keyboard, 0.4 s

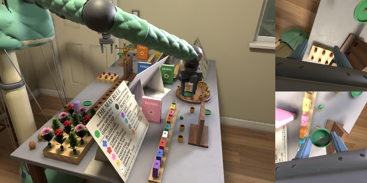R 269 533 992, 0 100 0, 98 0 21, 53. L -260 557 1773, 0 100 0, 99 0 -14, 69. Base. Camera 750, 0 47 88, 100 0 0

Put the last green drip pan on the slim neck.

R> d1 f2 s1 x8 L> d1 s1 B -39 -65 9.5
